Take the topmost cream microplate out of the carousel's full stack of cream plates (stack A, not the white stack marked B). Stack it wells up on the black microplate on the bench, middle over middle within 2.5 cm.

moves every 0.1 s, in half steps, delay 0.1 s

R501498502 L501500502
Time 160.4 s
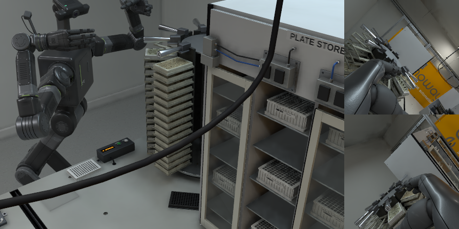C528 R420612622577507563562474426096t515488623i521606624m504606625r487607622l472604602e377682570 L460612719475498403404510525096t515512623i521394624m504394625r487393622l472396602e453682814

R512498500498500504500
R527496495494502509500
R546494487491502515500 L504498502
R562492482487504520500
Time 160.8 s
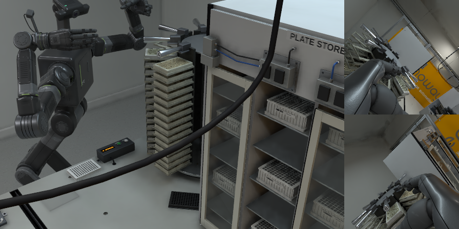C528 R423612621578512562563474426096t515488623i521606624m504606625r487607622l472604602e376681569 L460612719475498403404510525096t515512623i521394624m504394625r487393622l472396602e453682814

R579490478484504527500
R593488474482506531500
R602488471480506532500
R608488469478506533500
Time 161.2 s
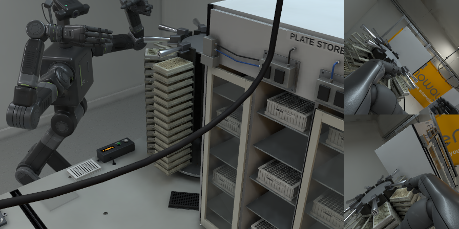C528 R439611616575533558565478427096t515488623i521606624m504606625r487607622l472604602e370671570 L460611718475498403404510525096t515512623i521394624m504394625r487393622l472396602e453682814

R614490468478506536500
R617492468478506536500
R617494468479506534500e520378542
R614496470479506534500
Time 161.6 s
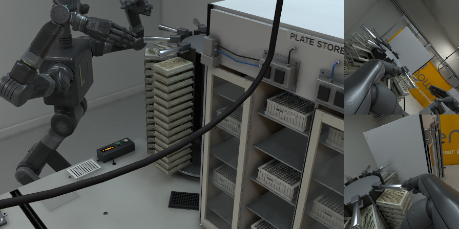C528 R460611609565558548568484428096t515488623i521606624m504606625r487607622l472604602e365648575 L460611718475498403404510525096t515512623i521394624m504394625r487393622l472396602e453682814

R605500476479506534500
R591504483479506534500
R572506490478506533500
R559508496478508533500
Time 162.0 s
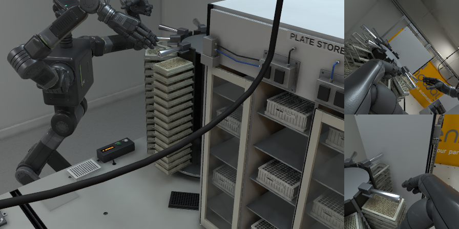C528 R479612604550578537569490428096t515488623i521606624m504606625r487607622l472604602e375626585 L460612719475498403404510525096t515512623i521394624m504394625r487393622l472396602e453682814

R552510500479508534500
R549514502479506534500
R545518504479506534500e576468553
R545522504480506532500e579482547
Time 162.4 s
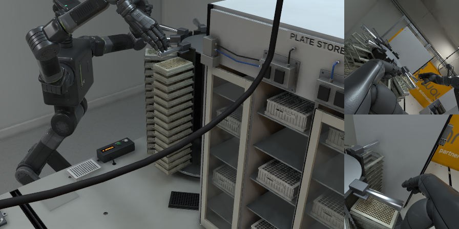C528 R489615603531592523567496426096t515488623i521606624m504606625r487607622l472604602e388614597 L460612719475498403404510525096t515512623i521394624m504394625r487393622l472396602e453682814

R542528506482506528500e577494539
R539536509484504524500e568504528
R529536508489502516500e551512513
R520530509494502509500e533514503
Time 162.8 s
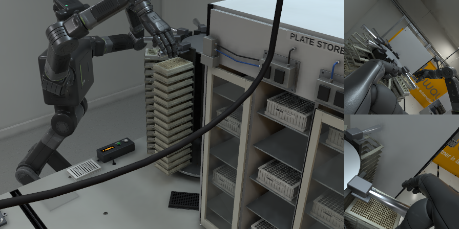C528 R496622604513599511565500424096t515488623i521606624m504606625r487607622l472604602e403612605 L461612719475498403404510525096t515512623i521394624m504394625r487393622l472396602e453682814

R508520505498500504500
R502508503498500501500
R498500501
hold
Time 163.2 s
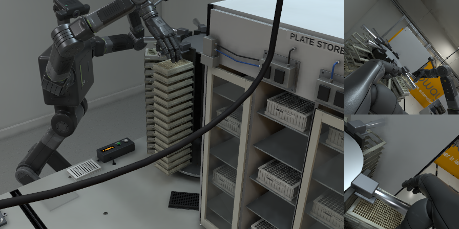C528 R498626604510599509565500424096t515488623i521606624m504606625r487607622l472604602e408614606 L461612719475498403404510525096t515512623i521394624m504394625r487393622l472396602e453682814

hold
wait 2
R496496500
hold
hold
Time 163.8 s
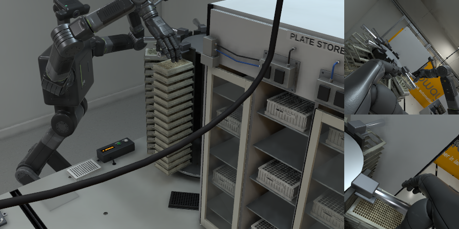C528 R498625604510599509565500424096t515488623i521606624m504606625r487607622l472604602e408614606 L461612719475498403404510525096t515512623i521394624m504394625r487393622l472396602e453682814

hold
R497510499
R497522499
R497532499
R497536499
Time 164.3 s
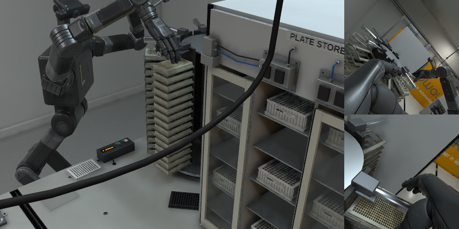C528 R498627604510599509565500424096t515488623i521606624m504606625r487607622l472604602e407614604 L461612719475498403404510525096t515512623i521394624m504394625r487393622l472396602e453682814

R497536499
R497530499
R498522501
R498514501
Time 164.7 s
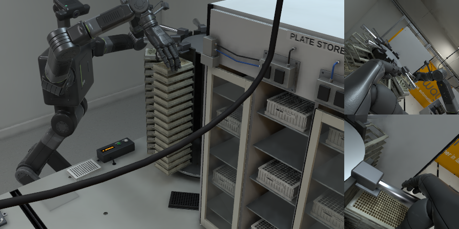C528 R498634604510599509565500424096t515488623i521606624m504606625r487607622l472604602e405616601 L461612719475498403404510525096t515512623i521394624m504394625r487393622l472396602e453682814

R498508501
hold
hold
Rt500502501i500498501m500497500r500497500l500498501
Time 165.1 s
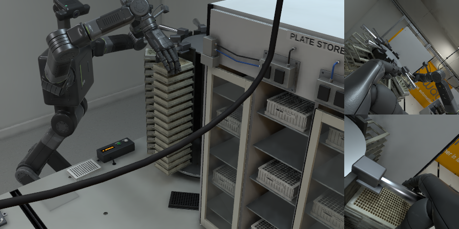C528 R498637604510599509565500424096t515488623i521606624m504606625r487607622l472604602e404617600 L461612719475498403404510525096t515512623i521394624m504394625r487393622l472396602e453682814

Rt500508501i500492501m500492500r500492500l500494503
Rt500511501i500489501m500488500r500488500l500492504
Rt500512500i500488500m500488500r500488500
Rt500505501i500499500m500499500r500495500l501495502
Rt500516501i500493501m500497500r500496500l501496502
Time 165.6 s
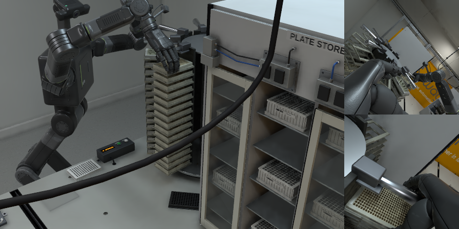C528 R498637604510599509565500424080t515499624i521594625m504595625r488595622l472597606e404617600 L461612719475498403404510525096t515512623i521394624m504394625r487393622l472396602e453682814

R498498501t501530499i499486501m500494500
Rt502538497i499481501m500490500r500494500
Rt501536497
R498494501t501536496i500479500m500489500l500498501
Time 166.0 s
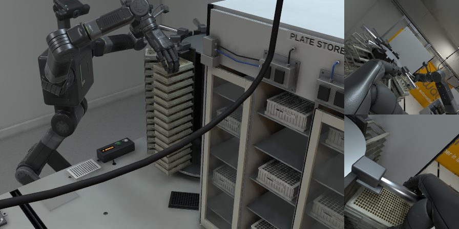C528 R498637604510599509565500424077t516502625i521594626m504594625r487594621l473593608e404617600 L461612719475498403404510525096t515512623i521394624m504394625r487393622l472396602e453682814

R498490501r501493501
R498486501
R498484501
R497484499502500499500
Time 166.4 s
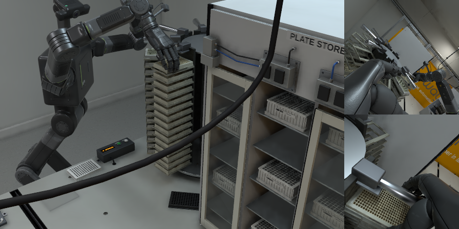C528 R498635604510599509565500424076t516502625i521594626m504594626r487594622l473591609e405616601 L461612719475498403404510525096t515512623i521394624m504394625r487393622l472396602e453682814

R497484499
hold
Rt499537495r500495500
hold
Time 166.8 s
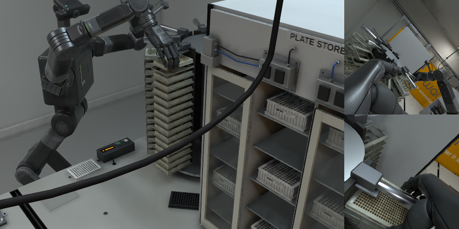C528 R498633604511599510565500424076t516502625i521594626m504594626r487594622l473591609e405616601 L461612719475498403404510525096t515512623i521394624m504394625r487393622l472396602e453682814

hold
R487498491
R477498482
R461498468
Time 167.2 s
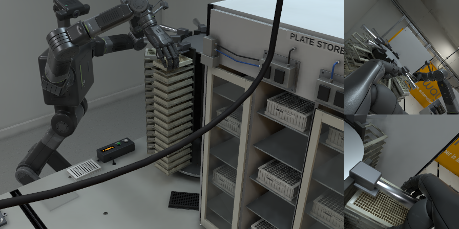C528 R497633603511599509565500424076t515502625i521594626m504594626r487594622l473591609e404616601 L461612719475498403404510525096t515512623i521394624m504394625r487393622l472396602e453682814

R448496459t500536496i500480500r501494500
R440498450e454522458
R437498450e454526458
R436498448e453528459
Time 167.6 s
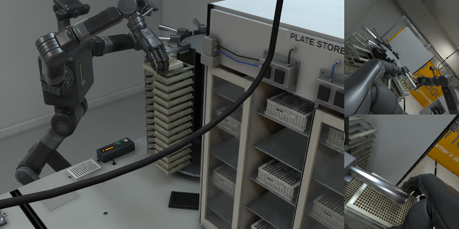C528 R487633595511599510565500424076t515502625i521593626m504594626r488594621l473591609e397619595 L461612719475498403404510525096t515512623i521394624m504394625r487393622l472396602e453682814

R435498446
R430500442
R428504439
R434516440
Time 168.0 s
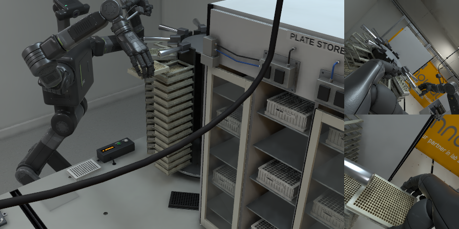C528 R474634584511599510565500424076t515502625i521593626m504594626r488594621l473591609e387625587 L461612719475498403404510525096t515512623i521394624m504394625r487393622l472396602e453682814

R445526447
R463540460
R479546471
R493544481
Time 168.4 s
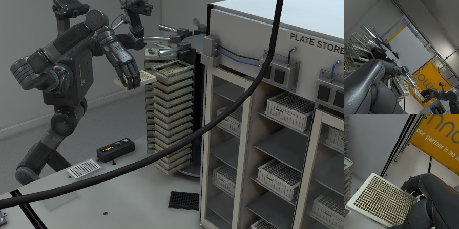C528 R464640574511599510565500424076t515502625i521593626m504594626r488594621l473591609e378634580 L460612718475498403404510525096t515512623i521394624m504394625r487393622l472396602e453682814

R499534491
R502518499
hold
hold
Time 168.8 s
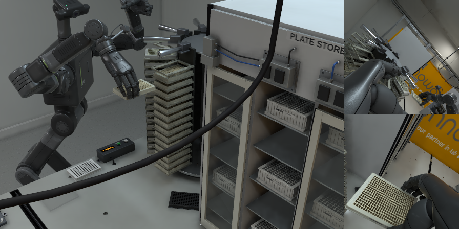C528 R464646572511599510565500424076t515502625i521593626m504594626r488594621l473591609e376640577 L460612718475498403404510525096t515512623i521394624m504394625r487393622l472396602e453682814

hold
hold
hold
R502498503
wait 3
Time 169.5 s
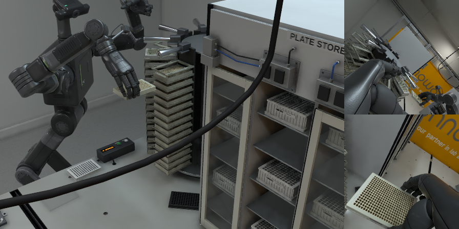C528 R464646572511599510565500424076t515502625i521593626m504594626r488594621l473591609e376640577 L460612718475498403404510525096t515512623i521394624m504394625r487393622l472396602e453682814

L499500503
R499506503e498502504 L501508502e501508502
R502520503e491506508 L502522503e501522502
R502538503e488516510 L504540502e504538502
R502550503e488524510 L502552503e503550505
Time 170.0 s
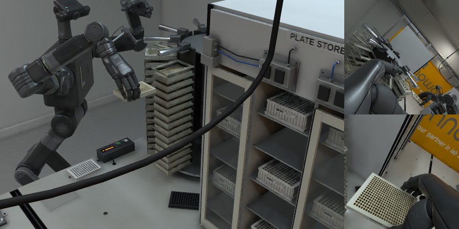C528 R464649572511599510565500424076t515502625i521593626m504594626r488594621l473591609e375641577 L461615718475498403404510525096t515512623i521394624m504394625r487393622l472396602e453684814

R502558503e488534508 L504558502e503556505
R501550502499500503500e494536506 L502552503e505550504
R501542502e499536506 L501544502e508544502
R501540502t501536496m501490499r500493501e499536506 L501542502501500502500e510540501
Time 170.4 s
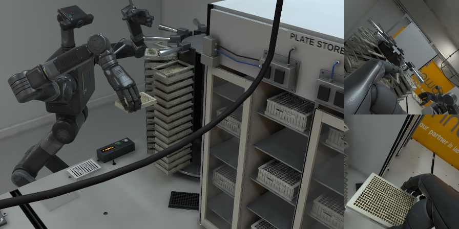C528 R464660572510599509565501424076t515502625i521593626m504594626r488594621l473591609e373647579 L461626718475498403404510525096t515512623i521394624m504394625r487393622l472396602e453694815

R501542502e496538505 L501542502e510542501
R501538502e496538505 L499540503e510540501
R499536503t501535496r500494500e496538505 L499538503e510540501
R498536501e494538506 L499538503e511538502
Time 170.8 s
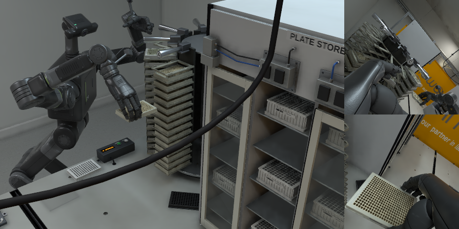C528 R464669572509599509565501424076t515502625i521593626m504594625r487594622l473591609e373654580 L461634718475498403403509525096t515512623i521394624m504394625r487393622l472396602e455702815

R497530502499500498500e495534508 L497530502499500498500e516532499
R495514503e495522510 L494518502e515520498
Ri499482500e495506510 L494502502
hold
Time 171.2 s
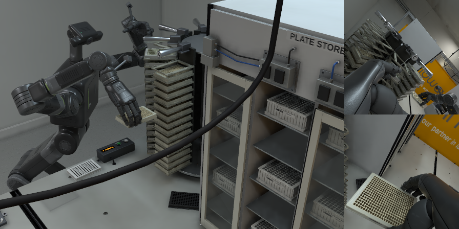C528 R464674572510599509565500424076t515502625i521593626m504594625r487594622l473591609e372661581 L461639718475498403404510524096t515512623i521394624m504394625r487393622l472396602e458708815

Rt501534497
hold
hold
R508508495
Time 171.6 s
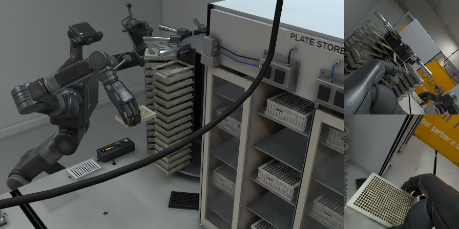C528 R464673572510599509565500424076t515502625i521593626m504594625r487594622l473591609e372660582 L460639718475498403404510525096t515512623i521394624m504394625r487393622l472396602e458708815

R516518485
R529532475
R538544466502500499500
R548558460
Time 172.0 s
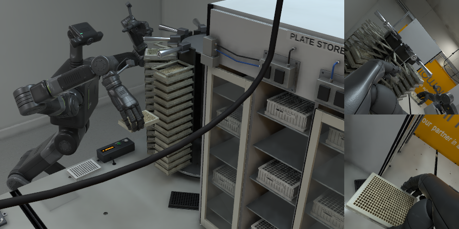C528 R468678568510599509565500424076t515502625i521593626m504594625r487594622l473591609e373661581 L460639718475498403404510525096t515512623i521394624m504394625r487393622l472396602e458708815

R557570455
R563580453 L499500503
R565584454t501536496i500481500
R564586459
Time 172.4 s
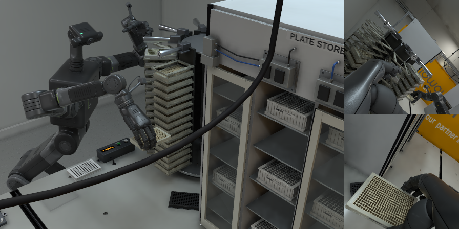C528 R479692559510599510565501424076t515502625i521593626m504594625r487594622l473591609e380665578 L460639718475498403404510524096t515512623i521394624m504394625r487393622l472396602e458708815

R565588464
R565592468t500535497
R567594474
R566596484t500533497i500482501m500491500
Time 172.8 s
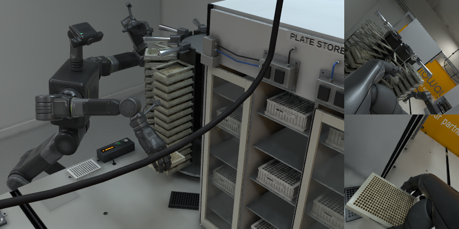C528 R492711552510599510565501424076t515502625i521593626m504594625r487594622l473591609e391667577 L460639718475498403404509524096t515512623i521394624m504394625r487393622l472396602e458708815

R565596494t500535496i500481500
R559592507
R553586521
R542572533
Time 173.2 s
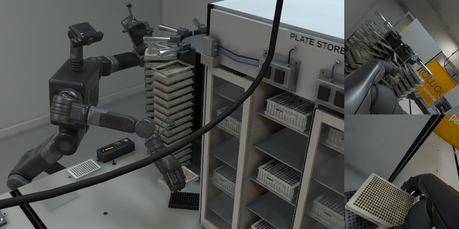C528 R504730550510599510565501424076t515502625i521593626m504594625r487594622l473591609e404670579 L461639718475498403403509524096t515512623i521394624m504394625r487393622l472396602e458708815

R532556539 L498498504
R521538537t500534497i500482500
R511524529t500533497
R504510517
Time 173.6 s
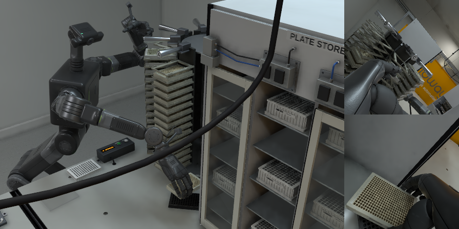C528 R510741557510599510565501424076t515502625i521593625m504594625r487594622l473591609e413671581 L461639719475498403404509525096t515512623i521394624m504394625r487393622l472396602e458708815

Rt500532497
Ri500483501
hold
hold
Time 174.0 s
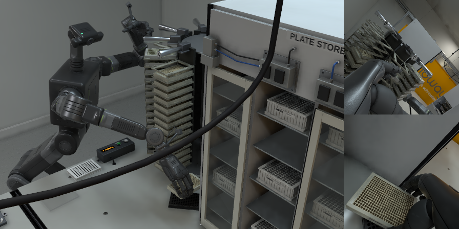C528 R510742558511599510565500424077t515502625i521594626m504594625r487594621l473591609e414671582 L461639718475498403404509525096t515512623i521394624m504394625r487393622l472396602e458708815

hold
Rt500533497i500482500
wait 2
R496508500
R494520502
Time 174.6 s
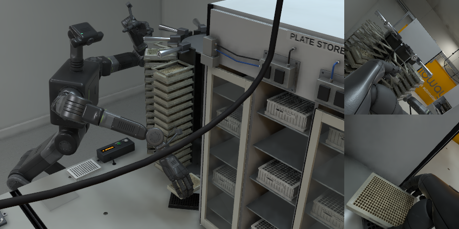C528 R510742558511599510565501424076t515502625i521593626m504594625r487594622l473591609e414671582 L461639718475498403404509525096t515512623i521394624m504394625r487393622l472396602e458708815

R494532502e504514495
R497536502e506518494
R496538500497500499500
R497538502
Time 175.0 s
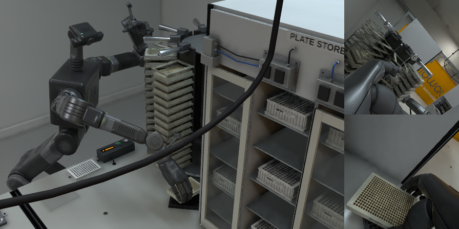C528 R510748558510599510565501424076t515502625i521593625m504594625r487594622l473591609e415673581 L461639718475498403404509525096t515512623i521394624m504394625r487393622l472396602e458708815

R497532502
R499526503
R498518501
R498510501
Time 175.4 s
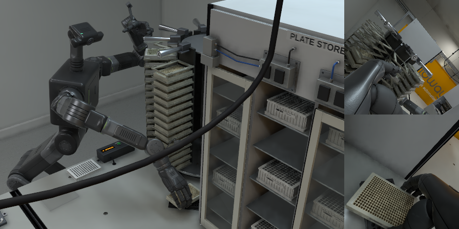C528 R510755558510599509565500424076t515502625i521593625m504594625r487594622l473591609e417675581 L461639718475498403404509525096t515512623i521394624m504394625r487393622l472396602e458708815

hold
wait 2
R499498503t500516500i500491501m500496500r500497500
R498500501t500499500i500499500m500499500r500500501
R498498501i500501500m500501500r500501500l500501500
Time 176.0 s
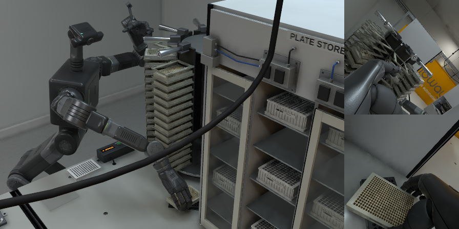C528 R510757558511599509565500424077t515502625i521593626m504594625r487594621l473591609e417676581 L461639718475498403404509525096t515512623i521394624m504394625r487393622l472396602e458708815

R497494502t500499500i500502500m500502500r500502500l500502499
R497488502t500499500i500502500m500503500r500503500l500503499
R497478499t500498500i500503500m500503500r500503500l500504498
R494464494t500492500i500508500m500508500r500508500l500507497
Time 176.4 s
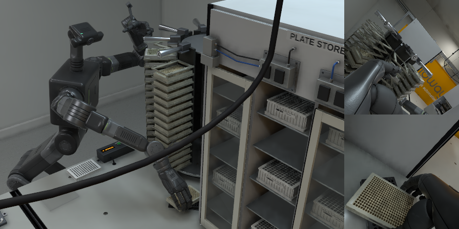C528 R510757558511599509565500424082t515499624i521596625m504596625r487596622l473591609e417675581 L461639718475498403404509525096t515512623i521394624m504394625r487393622l472396602e458708815

R489450490t500490499i500508499m500509500r500510500l499511495
R480438484i500506499
R472432478
R464430469l500503498
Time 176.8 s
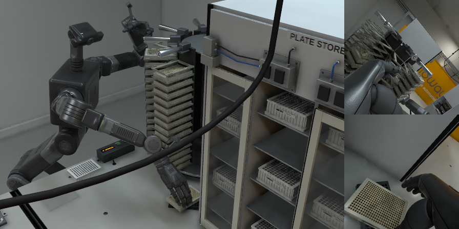C528 R508748556511599508565500424096t515489623i521605624m504605626r487607622l472601604e413673580 L461639718475498403404509525096t515512623i521394624m504394625r487393622l472396602e458708815

R459432465l500502499
R459442465
R462454470
R471466476
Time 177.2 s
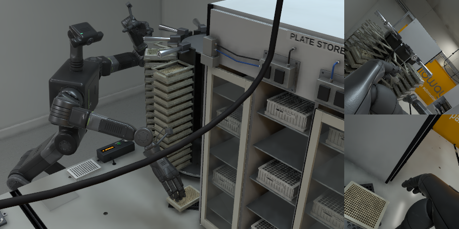C528 R500736549511599509565499424096t515488623i521606624m504606625r487607622l472604603e403672577 L461639718475498403404510525096t515512623i521394624m504394625r487393622l472396602e458708815

R478476483
R487486491
R494492499
hold
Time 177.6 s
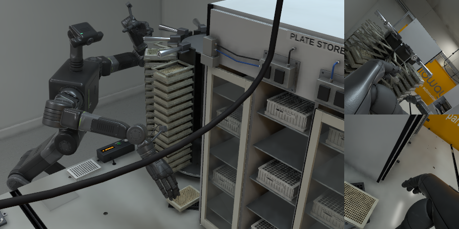C528 R496731545511599509565500424096t515488623i521606624m504606625r487607622l472604602e398673576 L461639718475498403404509525096t515512623i521394624m504394625r487393622l472396602e458708815

hold
hold
hold
hold
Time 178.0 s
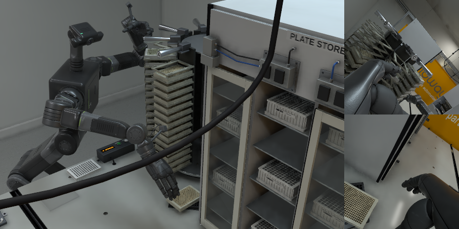C528 R496731545511599509565500424096t515488623i521606624m504606625r487607622l472604602e398673576 L461639718475498403404509525096t515512623i521394624m504394625r487393622l472396602e458708815

hold
hold
hold
hold
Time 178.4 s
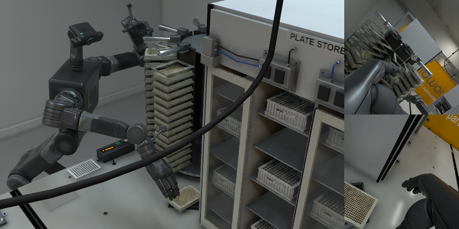C528 R496731545511599509565500424096t515488623i521606624m504606625r487607622l472604602e398673576 L461639718475498403404509525096t515512623i521394624m504394625r487393622l472396602e458708815

done
